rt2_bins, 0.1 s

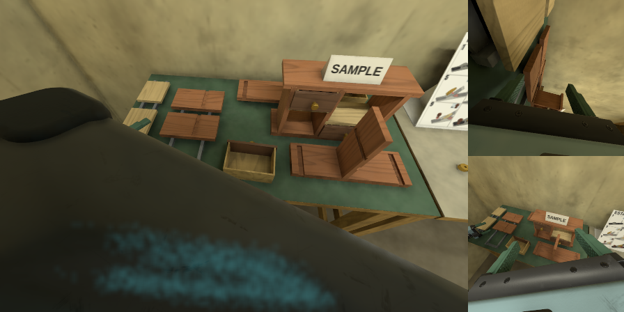R 377 -187 490, 67 56 -50, 72 -66 22, 110. L 329 453 71, 98 -13 -11, 11 -2 99, 84. Base. Head 28 58. Camera 123 32 536, 47 25 -85, 47 -88 0

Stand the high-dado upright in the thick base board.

0 128 128 128 128 128 128 0 130 127 126 128 129 128 61 128 128 128 128 128
